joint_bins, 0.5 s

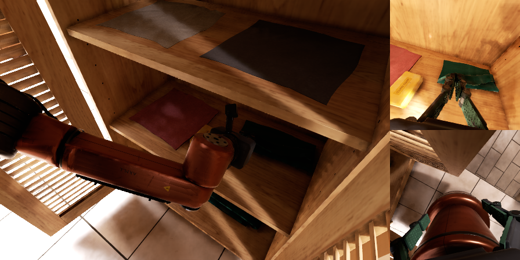R joints 0 15 -59 107 2 -91 60, 267 -54 20, 0 0 -100, 0 -100 0, 138. L joints 3 20 -21 82 -43 -59 -88, 554 449 85, 58 59 -57, 71 -70 0, 4. Torso joints 297. Camera 346 69 550, 10 68 -73, 99 -17 -2

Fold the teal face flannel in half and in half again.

128 128 128 128 128 128 128 255 138 155 135 106 165 166 115 0 128
